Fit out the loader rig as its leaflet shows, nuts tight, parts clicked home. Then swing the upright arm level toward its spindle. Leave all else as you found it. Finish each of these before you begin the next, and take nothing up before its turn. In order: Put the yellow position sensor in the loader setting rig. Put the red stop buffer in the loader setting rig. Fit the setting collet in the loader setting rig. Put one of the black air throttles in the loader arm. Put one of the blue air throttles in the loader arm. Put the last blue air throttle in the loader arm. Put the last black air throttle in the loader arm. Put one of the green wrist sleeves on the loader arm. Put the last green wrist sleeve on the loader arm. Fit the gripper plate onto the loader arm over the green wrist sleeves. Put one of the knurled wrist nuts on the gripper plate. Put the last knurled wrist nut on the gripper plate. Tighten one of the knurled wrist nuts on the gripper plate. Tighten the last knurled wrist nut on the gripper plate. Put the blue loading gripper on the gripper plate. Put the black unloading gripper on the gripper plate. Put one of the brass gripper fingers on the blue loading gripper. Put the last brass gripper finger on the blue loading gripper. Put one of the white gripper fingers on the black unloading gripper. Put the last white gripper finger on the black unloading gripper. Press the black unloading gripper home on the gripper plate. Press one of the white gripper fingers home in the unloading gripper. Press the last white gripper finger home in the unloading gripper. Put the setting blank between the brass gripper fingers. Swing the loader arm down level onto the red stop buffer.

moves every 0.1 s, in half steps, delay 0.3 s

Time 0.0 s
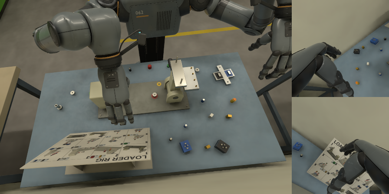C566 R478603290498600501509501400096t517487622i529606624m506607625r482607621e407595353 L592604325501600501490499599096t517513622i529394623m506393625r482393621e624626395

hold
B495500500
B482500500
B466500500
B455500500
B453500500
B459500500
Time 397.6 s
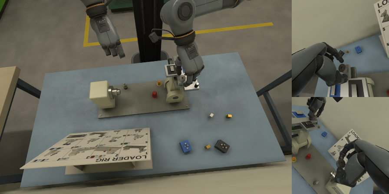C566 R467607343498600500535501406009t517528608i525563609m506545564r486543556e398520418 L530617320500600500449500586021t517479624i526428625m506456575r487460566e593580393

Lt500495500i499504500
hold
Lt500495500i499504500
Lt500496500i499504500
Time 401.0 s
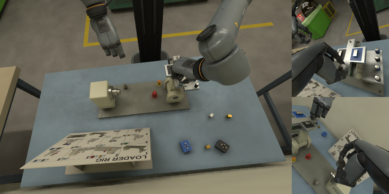C566 R466608343498600500535501406009t517528608i525563609m506545564r486543556e398521418 L527618319499600499567500425007t516470623i525439624m506455563r487458557e566569382

Lt502490498i499507498
Lt501496499i500503499
L499498502t500501500i500499500r500501501
hold
Lt500501500i500498500
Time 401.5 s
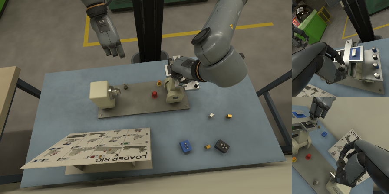C566 R467608343498600500535501406009t517528608i525563609m506545564r486543556e398521419 L527618319500600499565500424007t516471623i525438624m506455563r486457556e565569381

Lt500501500i500497500
Rt502504499 Lt501504500i501495500m500500501
Lt501507500i500493501m500501505r500501504
Lt501505500m500502507r500501505
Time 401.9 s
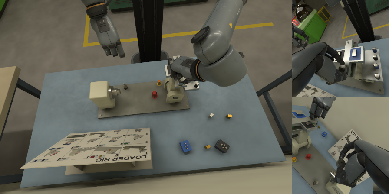C566 R467607343498600500535501406009t517528608i525563609m506545564r486543556e398521419 L527617319500600499565499424010t515473623i525437624m506455563r487458557e565569381

Li500496500m500501507r500501505
Lm500500506r500501506
Lm500499504
hold
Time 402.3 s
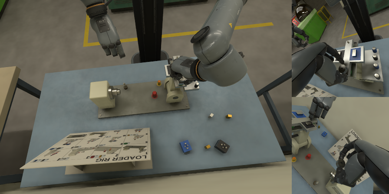C566 R467607343498600500534501406010t518527608i525563609m506545564r486543556e398521419 L527617319500600499565499424019t516479623i526430625m506457569r487459561e565569382

Lm500500501
Lm500500501
L500500500500484500500r500500501
L501500498499462502500
L504500498499436502500e587516525
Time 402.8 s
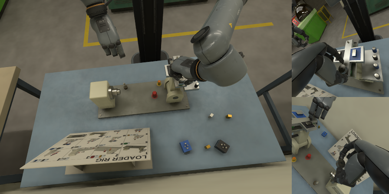C566 R467607343498600500534501406010t518527608i525563609m506545564r486543556e398521419 L527617319501600499565499424021t516479623i526428625m506456574r487460566e565569382

L504498498499414502500
L504498500499402502500
L504498500499400502500
L502500501499400502500e588496556
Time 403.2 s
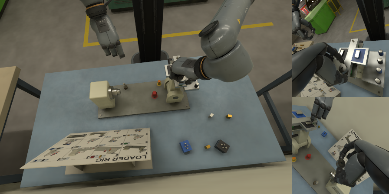C566 R466608343498600500535501406010t518527608i525563609m506545564r486543556e398521419 L527618318501600498587498451021t517479623i526428625m506456575r487460567e582572386

L500500500499400502500
L502500501499402502500
L501502503499406502500
L501500503496404502500e524518526
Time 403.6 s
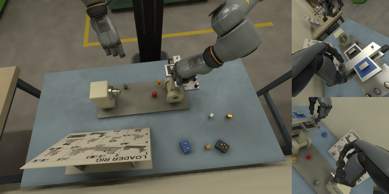C566 R467607343498600500535501406010t518527608i525563609m506545564r486543556e398521418 L529617318503600499597498524021t517479623i526428625m506456575r487460567e601572398

L499498502497402501500
L499498502497402501500
L500498500497402501500
L502500501498400499500
